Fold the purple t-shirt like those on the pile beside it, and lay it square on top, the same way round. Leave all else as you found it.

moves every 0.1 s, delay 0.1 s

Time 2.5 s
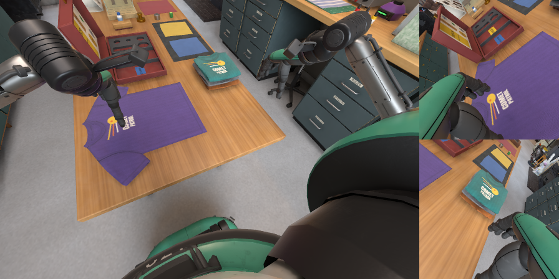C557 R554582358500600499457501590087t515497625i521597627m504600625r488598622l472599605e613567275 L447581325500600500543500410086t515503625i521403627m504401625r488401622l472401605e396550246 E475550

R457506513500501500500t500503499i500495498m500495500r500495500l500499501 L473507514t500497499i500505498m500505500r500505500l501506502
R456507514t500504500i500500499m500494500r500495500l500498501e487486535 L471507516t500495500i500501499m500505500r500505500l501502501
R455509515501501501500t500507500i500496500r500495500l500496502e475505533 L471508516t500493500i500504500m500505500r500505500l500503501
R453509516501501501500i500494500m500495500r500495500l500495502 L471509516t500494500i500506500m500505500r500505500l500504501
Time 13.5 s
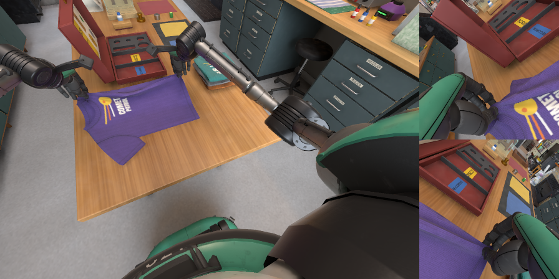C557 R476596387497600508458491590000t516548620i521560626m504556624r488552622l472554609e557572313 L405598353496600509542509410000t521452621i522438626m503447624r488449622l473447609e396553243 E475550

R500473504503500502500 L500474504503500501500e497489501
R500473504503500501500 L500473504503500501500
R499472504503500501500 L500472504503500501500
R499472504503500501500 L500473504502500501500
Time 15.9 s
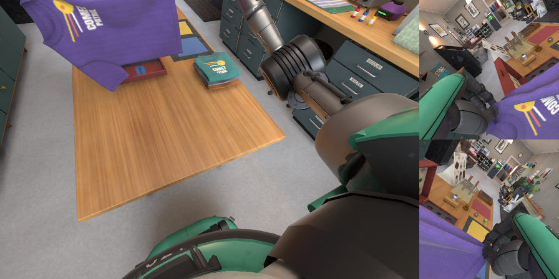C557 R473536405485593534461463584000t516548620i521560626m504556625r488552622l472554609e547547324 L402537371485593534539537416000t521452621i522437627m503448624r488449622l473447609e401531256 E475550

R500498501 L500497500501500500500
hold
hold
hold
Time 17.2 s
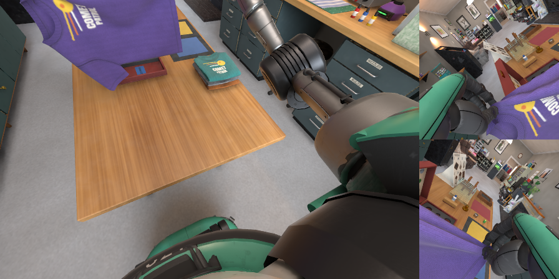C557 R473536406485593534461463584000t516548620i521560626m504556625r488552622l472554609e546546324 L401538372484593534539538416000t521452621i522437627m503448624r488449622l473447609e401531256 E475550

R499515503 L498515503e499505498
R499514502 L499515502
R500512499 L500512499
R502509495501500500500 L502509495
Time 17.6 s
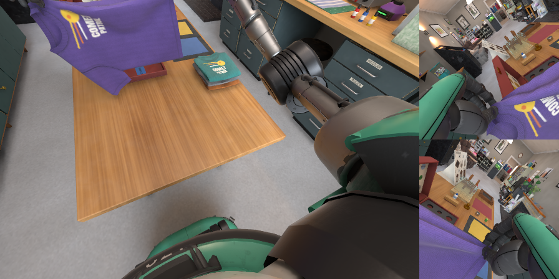C557 R472543407485593534461463584000t516548620i521560626m504556625r488552622l472554609e547549323 L401544373485593534539538416000t521452621i522437627m503448624r488449622l473447609e401533256 E475550

R504507491 L504507491
R506507488 L506507488
R507506485 L507506485501500501500
R507506483 L508506483
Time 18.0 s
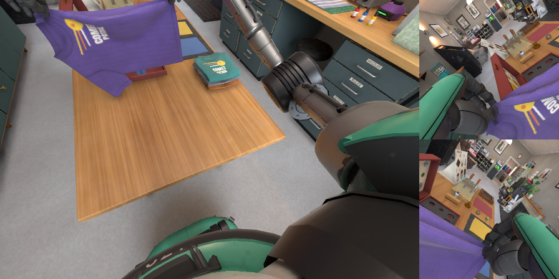C557 R474547404484593535461462584000t516548620i521560626m504556625r488552622l472554609e550554322 L402548370484593535539538416000t521452621i522437627m503448624r488449622l473447609e399536253 E475550

R507507482501500500500 L507507482
R507508482 L507508483
R507509483 L508509484
R507511485500499500500 L508510485501500500500
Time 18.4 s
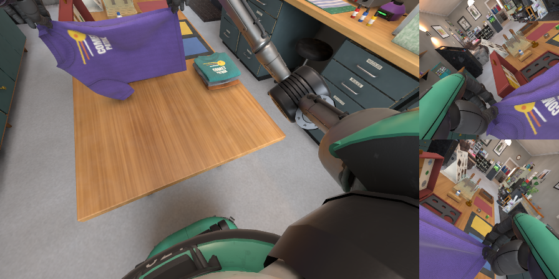C557 R477550397484592536462461583000t516548620i521560626m504556625r488552622l472554609e556560320 L405551363483592536538539416000t521452621i522437627m503448624r488449622l473447609e395539247 E475550

R506512485500499501500e517509494 L507512485
R506513484501500501500 L507513484
R507514483 L507514484500500500500
R507515483 L507515484501500500500e494505487
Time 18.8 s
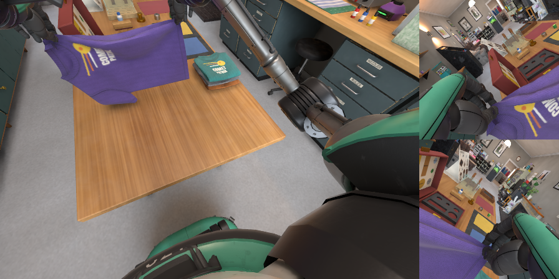C557 R480555390483591537462459583000t516548620i521560626m504556625r488552622l472554609e563564317 L409556356483592537538540417000t521452621i522437627m503448624r488449622l473447609e392543242 E475550

R507514484 L508515484e494504487
R507515484501500500500 L508516484500500501500
R507516484 L507516484500500501500
R507515484 L507515485501500500500
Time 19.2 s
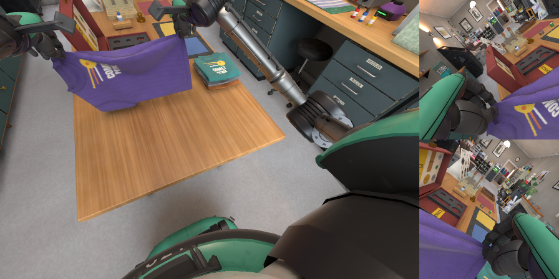C557 R483562383483591538462458583000t516548620i521560626m504556625r488552622l472554609e570569313 L412563349483591538538542417000t521452621i522437627m503448624r488449622l473447609e390545236 E475550

R507514484500499500500 L507515484m501509495l500501500
R506514484501499500500 L508514484
R507515484 L507514484501500501500
R507515484 L507515485t500469480m502507496
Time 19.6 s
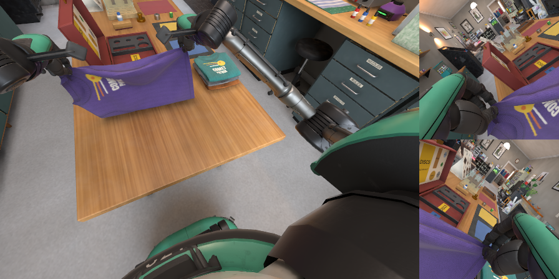C557 R486568376482590539462457582000t516548620i521560626m504556625r488552622l472554609e576573308 L415570342482590539538543418000t521451621i522437627m503449623r488449622l472447609e388549231 E475550

R507514484501500501500 L507515485
R506514484 L508514485500500500500
R507515484 L507514484
R507515484 L507514484501500500500e498502489
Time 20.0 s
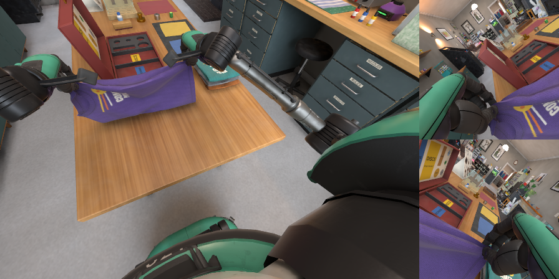C557 R489575370481590540463456581000t516548620i521560626m504556625r488552622l472554609e583576303 L418576336482590540538544418000t521451621i522437627m504449623r488449622l473448609e387552226 E475550

R507515485501500500500 L507515484
R507515485 L507515485
R506515484 L507515485500500501500
R506514485 L506514485
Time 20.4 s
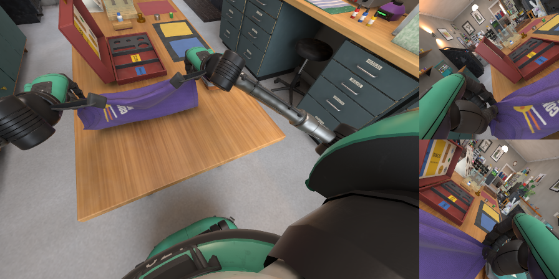C557 R493581363481589541463455581000t516548620i521560626m504556625r488552622l472554609e589577297 L422583329482589541538545419000t521451621i522437627m504449623r488449622l473448609e387553221 E475550

R506514485500499500500 L507514486501500500500
R507514485501499500500 L507514486
R507514485 L506514486
R506514485 L507514486501500501500
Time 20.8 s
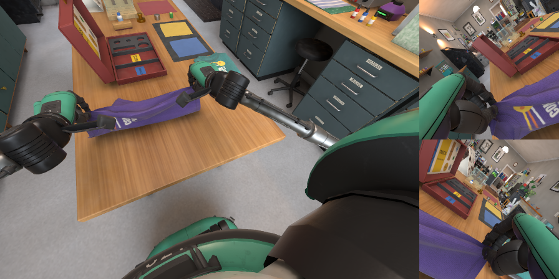C557 R496588357481589542463454580000t516548620i521560626m504556625r488552622l472554609e594578292 L424589323481589542537546420000t521451621i522437627m504449623r488449622l473448609e387556217 E475550

R506514486e511498491 L507514486
R506514487501500500500r500499500e511497491 L506514486
R506515486 L505514487
R506515485 L506514487
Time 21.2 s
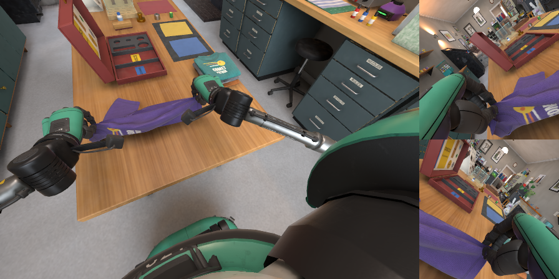C557 R498594351481588543463453580000t516548620i521560626m504556625r488552622l472554609e599577287 L427595316480588543537547420000t521451621i522437627m504449623r488449622l473448609e387558213 E475550

R506515486 L507515486501500500500e501503494
R506515486 L506515486e501503494
R506515486500499500500 L506515487e501504494
R506514487501499501500 L506515487500500501500
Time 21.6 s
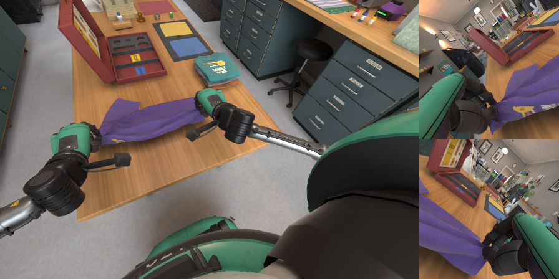C557 R501600345481588543463453580000t516548620i521560626m504556625r488551622l472554609e603577282 L430602311480588544537548421000t521451621i522437627m504449623r488449622l473448609e387560210 E475550

R505513487 L506513487
R505513487 L506513488
R505512488 L505512489501500500500
R505511489 L505511489
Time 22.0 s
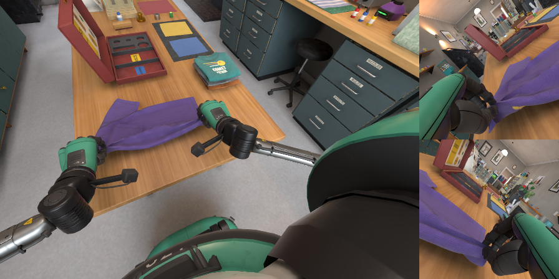C557 R503606339479587544463451579000t516548620i521560626m504556625r488551622l472554609e606576276 L432608305479587544537548421000t521451621i522437627m504449623r488449622l473448609e388562208 E475550

R504510490501500500500 L504509490
R504508491 L504508491501500501500
R504507492 L504507492
R503506493 L504506493
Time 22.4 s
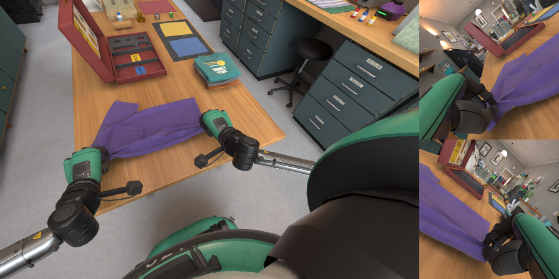C557 R506610335479587545463450579000t516548620i521560626m504556625r488551622l472554609e608575272 L434612301479587545537550421000t521450621i522437627m504449623r488449622l473448609e389564205 E475550

R503505493 L503505494
R503504493 L503504494
R502503495 L502503495
R502502497 L501502496
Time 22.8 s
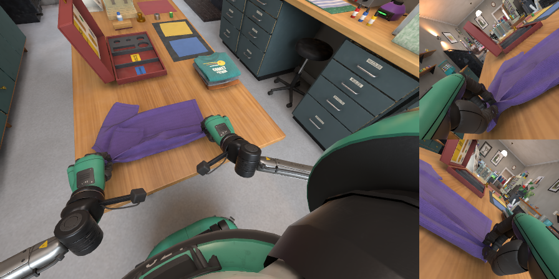C557 R507613332479587545464450579000t516548620i521560626m504556625r488551622l472554609e610575270 L436614298479586546536550422000t521450621i522437627m504449623r488449622l473448609e390565204 E475550

R501502498 L501502498
hold
L500500500
hold
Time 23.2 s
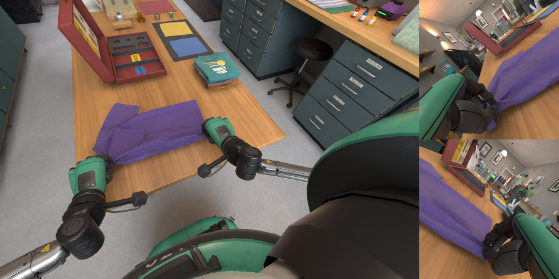C557 R507614331480587545464450579000t516548620i521560626m504556625r488551622l472554609e610575269 L436615297479586545536550422000t521450621i522437627m504449623r488449622l473448609e390565204 E475550

hold
R500499500499500500500t504529482 L500499500498500499500t500471481i497530487
R500499500497500499500t502519490i499480492m501493496r500503500l500502500 L500499499497500498500t498481489i498524491m500503498r500498500l500498500
R501499500496500498500t500498500i500493497m500501499r500508500l500507500 L500499499496500498500t495503500i498510496m500494501r500492500l500494500
R501499499496500498500t498488503i500498499m500503500 L501500500495500498500t493512503i498506498m500493502l499493500
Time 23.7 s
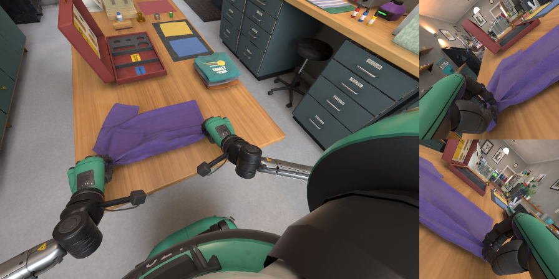C557 R507614331480588543463453580000t517548621i522560626m504556625r488552622l472555609e610574270 L436615297480588543537547420000t522451621i524437627m504448623r488448622l473447609e390565204 E475550

R501499499495500498500t498480504i499504500m500509501r500509500l500508500 L501499500495500498500t492520504i497499499m500488502r500491500l499489500
R501499500494500497500t498485504i499502500m500505501r500504500l501504500 L500499499494500497500t494515503i499501499m500494501r500497500l500495500
R501499499494500497500t499487501i499507500m500507500r500507500l501508500 L500499498494500497500t498514501i500494500m500492500r500493500l500492500
R501498498495500498500t500498500i500502500m500501500r500503500l500504500 L501499498496500498500t500502500i500498500m500499500r500497500l501498500e497495503
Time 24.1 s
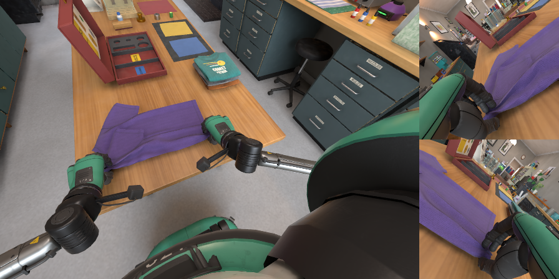C557 R508614330484592535461461584018t515530625i521562625m504563625r488561622l472563609e610573273 L437615296484592535539539416016t514469625i521439625m504438625r488439622l472437609e389564204 E475550

R501499498496500498500t500495499i500507500m500506500r500508500l500508500 L501499498496500498500t501506500i500493500m500494500r500492500l501493500
R501499498497500498500t500499500i500502500m500502500r500503500l500503500 L501499498496500498500t501502500i500497500m500498500r500497500l500497500
R501499498496500498500t500494500i500506500m500506500r500507500l500506500 L501499498496500498500t501507500i500492500m500493500r500493500l500492500
R501498499495501498500t500498500i500502500m500502500r500502500l500502500 L501499498496500498500t500501500i500498500m500498500r500498500l500498500
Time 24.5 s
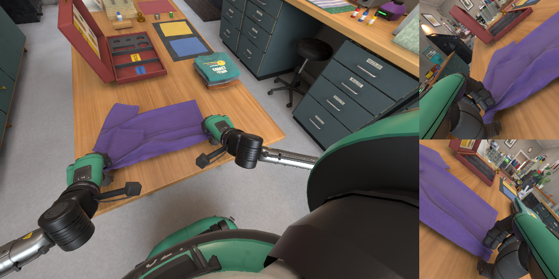C557 R508613329486595530460468586027t515526624i521568625m504568625r488568622l473570609e610573275 L437615295487595530540532414026t515474624i521433625m504433625r488433622l472431609e388562205 E475550

R500498500495501498500t500494500i500506500m500506500r500506500l500506500 L500498499495500498500t500506500i500493500m500494500r500493500l500493500
R500498500495500498500 L499498500494500498500
R500498500495500497500 L500498500494500498500m500496500
R500496501495500498500 L500497501495500498500
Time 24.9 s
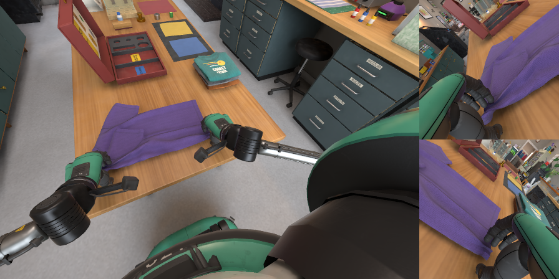C557 R509613329490597522459476588038t514520624i521573625m504574625r488574622l472576609e609573277 L437614294490597522541524412038t515480624i521426625m504427625r488426622l472424609e388561206 E475550

R500495501495500498500 L500495501496500498500
R500493502496500498500e497498509 L499493501496500498500
R499492502496501498500e495499510 L499492502495500498500
R499490503495501498500e494501510 L499490503495500497500
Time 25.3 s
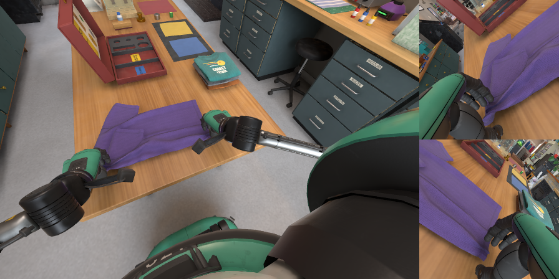C557 R509611329493599516458483589040t514519624i521574625m504574625r488575622l472577609e607573280 L437612295493599515541517410040t515481624i521425625m504426625r488425622l472423609e387559207 E475550

R498488504495500498500 L498488504495500497500
R497486506496500498500 L497486505496500498500
R497483508496500498500 L497483507496500498500
R496483508496500498500 L497483508496500498500
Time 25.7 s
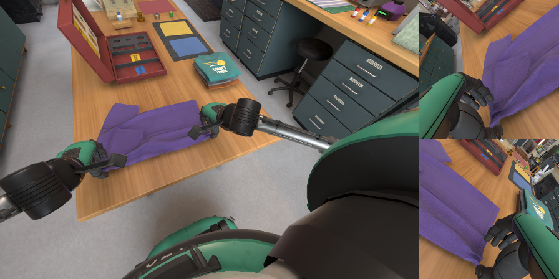C557 R508605330496600509458491590040t514519624i521574625m504574625r488575622l472577609e604574285 L437607296496600509542509410040t515481624i521425625m504426625r488425622l472423609e386557210 E475550

R496483508496500498500 L497483508497500499500
R496483509497500499500 L496483509497500499500
R496483510498500499500 L495483510497500499500
R495483511 L495483511e499492509
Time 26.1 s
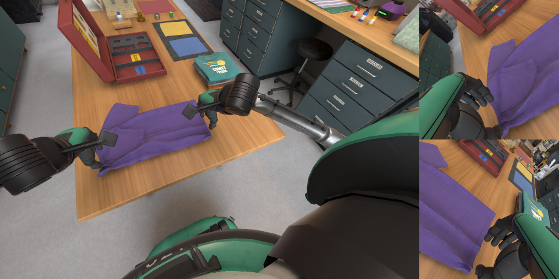C557 R506598334499600503458496590040t514519624i521574625m504574625r488575622l472577609e599575290 L435599300498600503542504409040t515481624i521425625m504426625r488425622l472423609e386555213 E475550

R494481514499501500500 L495482513499500499500
R493480516499501500500 L493480515
R492480517499500500500 L492480516
R492480517 L492480517499500500500
